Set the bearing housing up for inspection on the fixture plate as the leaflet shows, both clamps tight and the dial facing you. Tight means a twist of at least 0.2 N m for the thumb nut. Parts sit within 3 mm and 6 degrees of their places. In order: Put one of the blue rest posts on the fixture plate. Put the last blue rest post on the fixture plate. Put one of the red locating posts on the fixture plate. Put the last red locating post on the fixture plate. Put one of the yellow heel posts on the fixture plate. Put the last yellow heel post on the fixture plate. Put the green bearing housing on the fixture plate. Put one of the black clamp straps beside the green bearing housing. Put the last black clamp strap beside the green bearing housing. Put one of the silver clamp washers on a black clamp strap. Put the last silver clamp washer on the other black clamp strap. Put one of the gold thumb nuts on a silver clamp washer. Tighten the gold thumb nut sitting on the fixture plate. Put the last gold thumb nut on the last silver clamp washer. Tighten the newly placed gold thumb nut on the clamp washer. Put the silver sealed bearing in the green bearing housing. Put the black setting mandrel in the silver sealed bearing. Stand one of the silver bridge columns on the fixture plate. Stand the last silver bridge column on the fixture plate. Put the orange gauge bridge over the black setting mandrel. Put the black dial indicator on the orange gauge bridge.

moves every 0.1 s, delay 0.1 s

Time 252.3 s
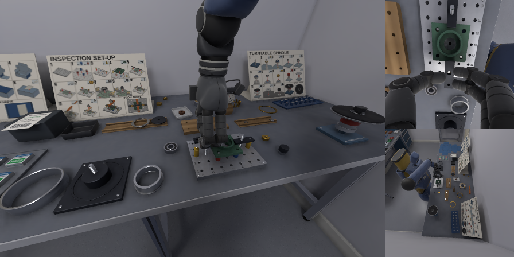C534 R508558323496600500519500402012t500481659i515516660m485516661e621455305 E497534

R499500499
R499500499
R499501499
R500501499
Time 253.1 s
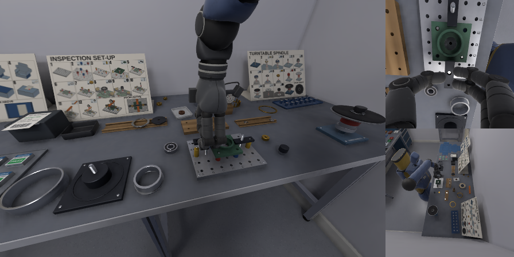C534 R508560323496600500519500402012t500481659i515516660m485516661e621455306 E497534

R500504499
R499504499
R499504499
R499503499
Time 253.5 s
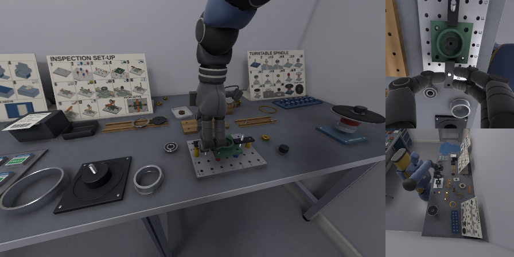C534 R508562323497600500519500402012t500481659i515516660m485516661e621456308 E497534

hold
R499501499
hold
R499501499
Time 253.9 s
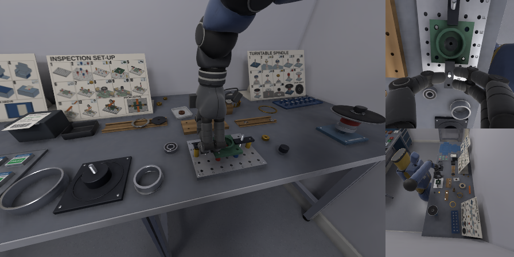C534 R508563323496600500519500402012t500481659i515516660m485516661e620457308 E497534

R499501499
R499501499
R500501499
R500501499
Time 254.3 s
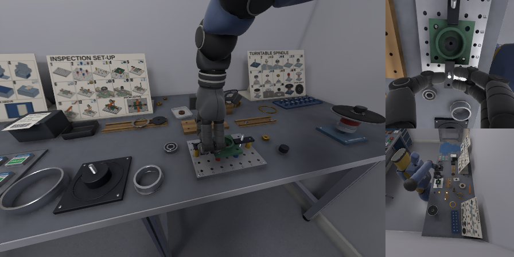C534 R508564323496600500519500402012t500481659i515516660m485516661e620457309 E497534

R499501499
R499501499
R499501499
R499501499
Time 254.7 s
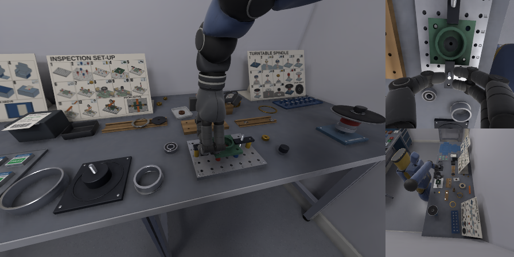C534 R508565323496600500519500402012t500481659i515516660m485516661e620458309 E497534

hold
hold
R499499499
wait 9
Rt500507497m500495498
Rt500504498i500496498m500497498
Rt500501500i500499500m500499500
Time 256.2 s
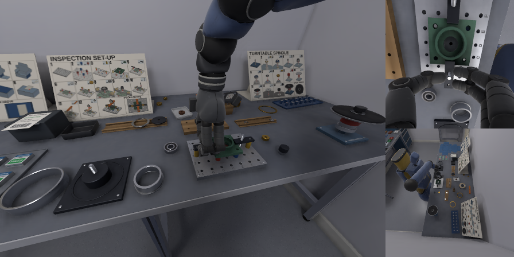C534 R508565323496600500519500402012t500481659i515516660m485516661e620458310 E497534

Rt500499500i500501500m500501500
Rt500497500i500503500m500503500
Rt500496500i500505500m500505500
Rt500494500i500507500m500508500
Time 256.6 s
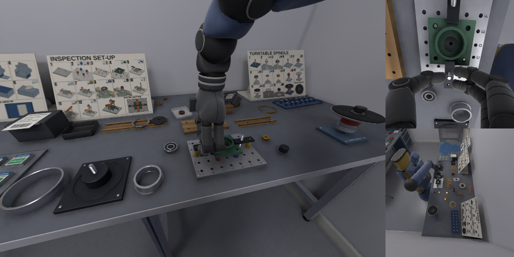C534 R508565323496600500519500402014t500480659i515516660m485516661e620458310 E497534

Ri500506500
Rm500504499
hold
hold
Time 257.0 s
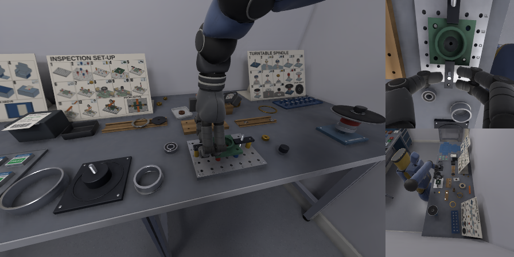C534 R508565323496600500519500402027t500474659i515524660m485524660e620458310 E497534

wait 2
R499494499t500496499i500505500m500505500
R499487498
R499479498t500497500
R501474499m500501500
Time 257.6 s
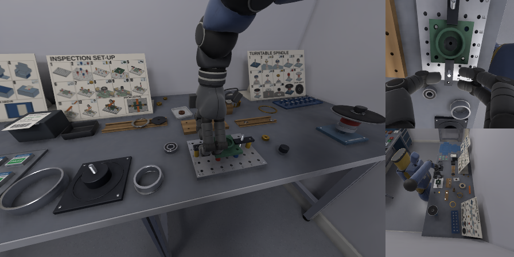C534 R508562323496600500520500402035t500471658i515528660m485528660e621457309 E497534

R508471503
R517471508500501500500e519497478
R528478511500506500500
R536487513500511499500
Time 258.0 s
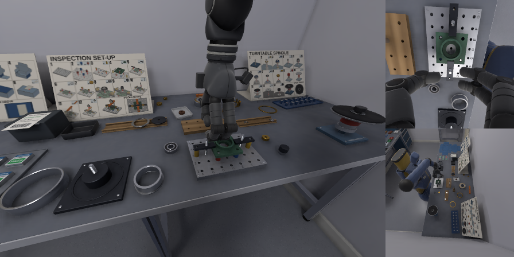C534 R513551325496600500518501402036t500470659i515529660m485529660e625455301 E497534

R537494513500514499500e527510484
R535496513499516499500
R532496511499516498500
R530497511500517498500e515502481
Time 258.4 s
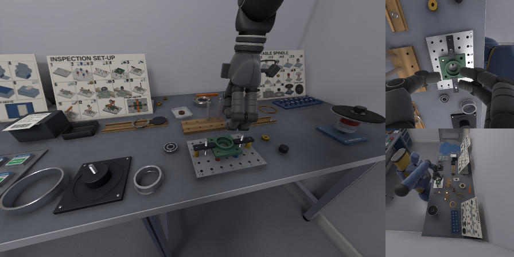C534 R527548330495600499500499400036t500470659i515529660m485529660e637459294 E497534

R528498512500517498500e512496475
R527498511500517498500
R526499511500516499500
R526500511500516499500e514508491
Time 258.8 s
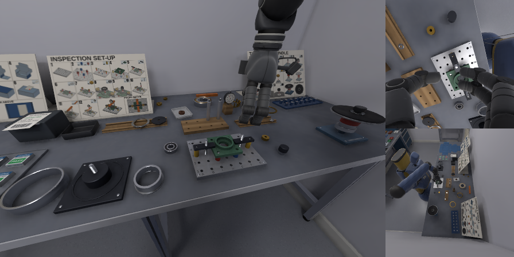C534 R541548336496600499473498404036t500470659i515529660m485529660e643460287 E497534

R526500512500517499500e510501486
R523499512500517499500e505496483
R521499513500517499500
R521500514500516499500
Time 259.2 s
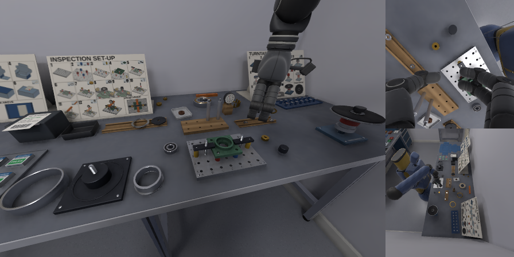C534 R552548341496600499451497413036t500470659i515529660m485528660e647462281 E497534

R521502515499516499500e507507500
R519503516499516499500
R518502517500517499500
R519502517500517499500
